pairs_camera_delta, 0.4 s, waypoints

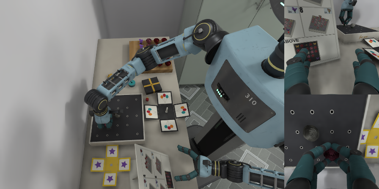R -172 138 850, 1 53 85, 5 85 -53, 0, tips 20 -8 131, 19 7 129, -19 10 131, -19 -5 128. L 166 307 782, -94 -2 33, 20 -83 52, 112, tips 19 66 131, 19 -66 131, -19 -66 131, -19 66 131. Base. Camera 1642, -1 -53 -85

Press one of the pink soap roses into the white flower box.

R: position x=-1 y=+7 z=+10 rotation rx=+0.1 ry=+0.1 rz=-0.1 grip=+1 thumb thumb_x=-2 thumb_y=+11 thumb_z=-5 index index_x=+0 index_y=-10 index_z=-5 middle middle_x=+0 middle_y=-16 middle_z=-8 ring ring_x=+0 ring_y=+9 ring_z=-4 | L: position x=+0 y=+0 z=+0 thumb thumb_x=+0 thumb_y=+0 thumb_z=+0 index index_x=+0 index_y=+0 index_z=+0 middle middle_x=+0 middle_y=+0 middle_z=+0 | base forward=+0 left=+0 turn_left=+0.0
